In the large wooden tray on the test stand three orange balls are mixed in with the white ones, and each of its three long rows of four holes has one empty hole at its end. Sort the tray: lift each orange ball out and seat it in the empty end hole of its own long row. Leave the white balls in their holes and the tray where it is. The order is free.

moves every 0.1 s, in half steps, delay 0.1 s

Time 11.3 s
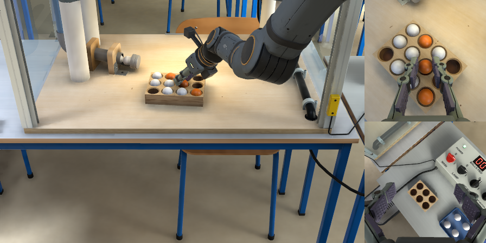C536 R678636537454583533566507575106e709606439 L500680550457574551577500564027e540609447

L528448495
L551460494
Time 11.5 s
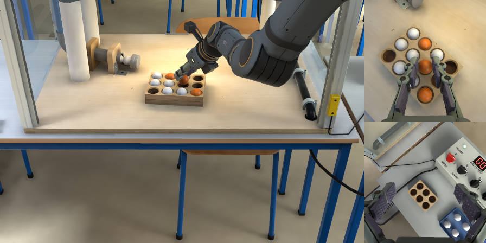C536 R678635537454583533566507575106e709606439 L501675550457574551577500564028e539609445

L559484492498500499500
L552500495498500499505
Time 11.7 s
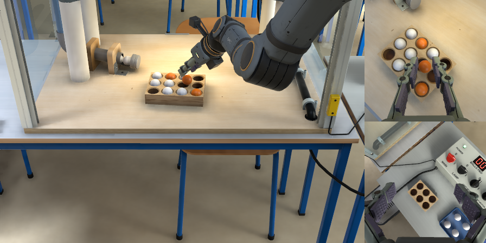C536 R678635537454583533566507575106e709606439 L505672550457574551577500564028e540610443

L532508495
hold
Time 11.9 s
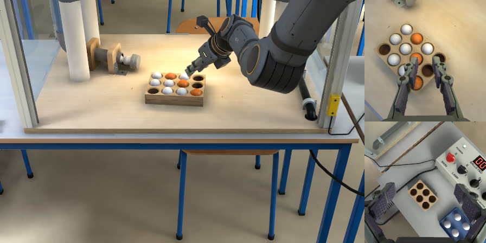C536 R678636537454583533566507575106e709606439 L510673550458575551577500564028e542611442

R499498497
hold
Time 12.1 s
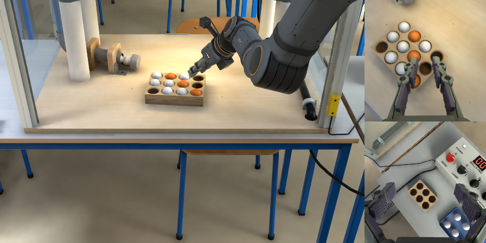C536 R678636537454583533566507575106e709606439 L511673550458575551577500564028e544611442

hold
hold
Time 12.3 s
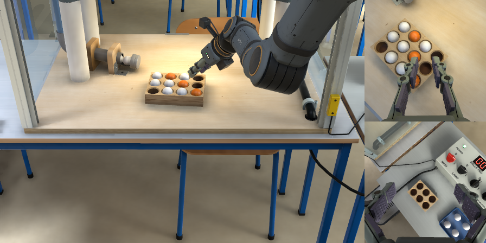C536 R678636537454583533566507575106e709606439 L511673549458575551577500564025e544611442

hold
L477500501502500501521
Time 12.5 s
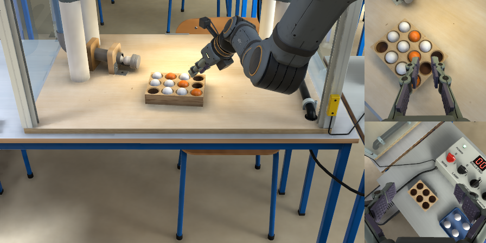C536 R678636537454583533566507575106e709606439 L511673549458575551577500564023e544611442

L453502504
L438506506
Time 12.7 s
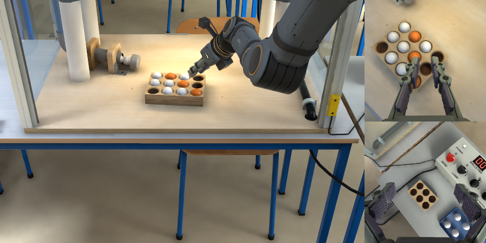C536 R678636537454583533566507575106e709606439 L509674550458575551577500564023e543611442

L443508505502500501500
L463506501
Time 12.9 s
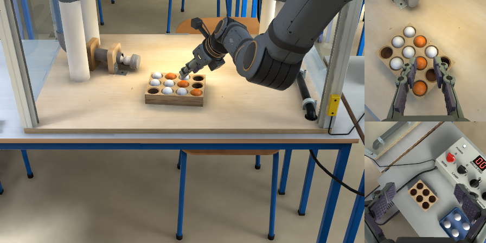C536 R678636537454583533566507575106e709606439 L504674550457575551577500564039e541610443

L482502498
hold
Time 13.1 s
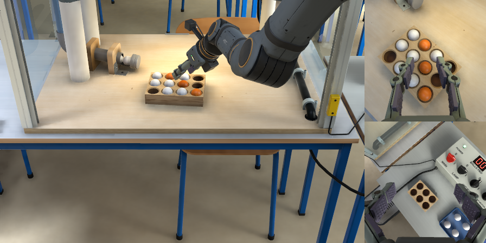C536 R678636537454583533566507575106e709606439 L500675551457574551577500564044e539609444

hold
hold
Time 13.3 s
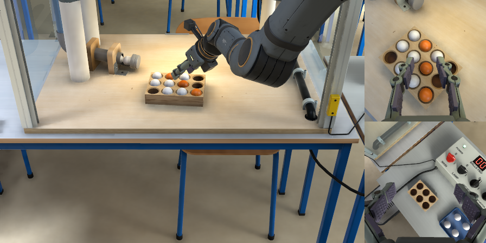C536 R678636537454583533566507575106e709606439 L500675550457574552577500564044e539609444

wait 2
L500512500
L500524500
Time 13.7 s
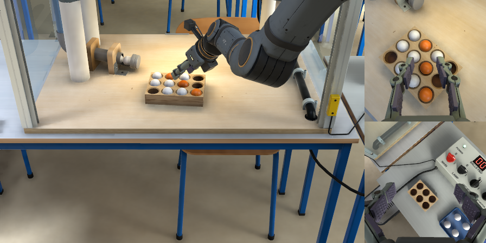C536 R678636537454583533566507575106e709606439 L500675550457574552577500564044e539609444

L500530500
L501526498
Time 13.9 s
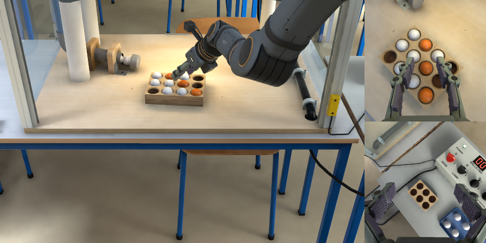C536 R678636537454583533566507575106e709606439 L500677551457574551577500564044e539609445

L502520497
L502514497
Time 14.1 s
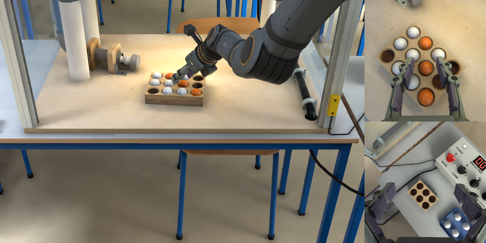C536 R678636537454583533566507574106e709606439 L500680551457574551577500564044e540609447

L501506498
hold
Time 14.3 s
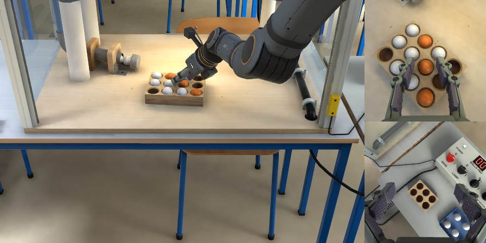C536 R678636537454583533566507575106e709606439 L500681551457574552577500564044e540609447

hold
L501498498500500500479
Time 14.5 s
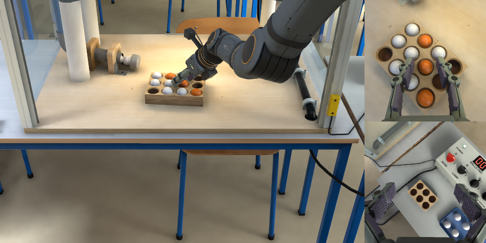C536 R678636537454583533566507575106e709606439 L500682551457574552577500564044e541608447

hold
hold
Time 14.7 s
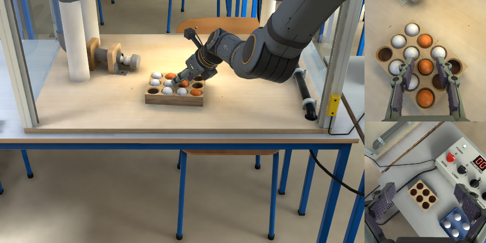C536 R678636537454583533566507575106e709606439 L500682551457574552577500564042e541608447

hold
hold
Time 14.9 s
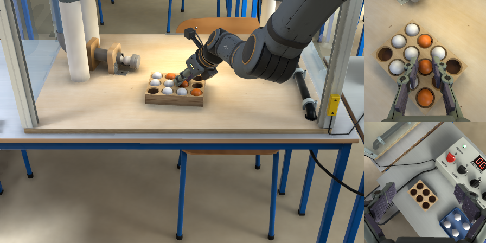C536 R678636537454583533566507575106e709606439 L500682551457574551577500564028e541608448

hold
L499498497500502500494
L499490497
L499480497
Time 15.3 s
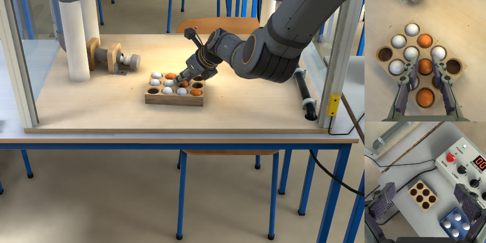C536 R678636537454583533566507575106e709606439 L500682551457574552577500564028e541608447

L500460500
L506446499
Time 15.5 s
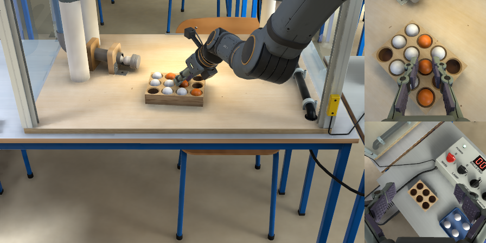C536 R678636537454583533566507575106e709606439 L500681551457574552577500564028e540609447

L528448495
L550462491498498499500
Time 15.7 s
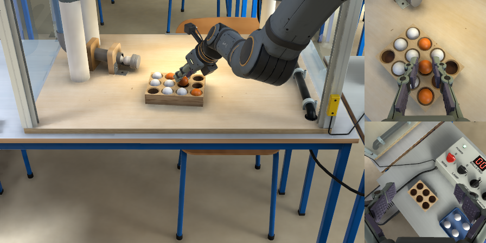C536 R678636537454583533566507575106e709606439 L500677551457574552577500563028e539609445

L560484490
L553500493
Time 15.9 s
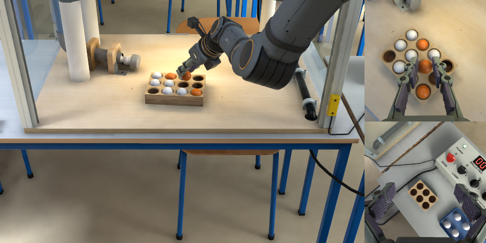C536 R678636537454583533566507575106e709606439 L504673550458574552577500564028e540610443

L532506495
hold
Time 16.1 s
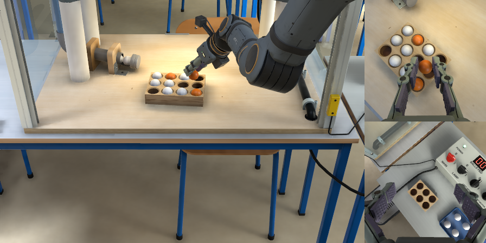C536 R678636537454583533566507575106e709606439 L509672550457575551577500564028e542611442

hold
L499500497
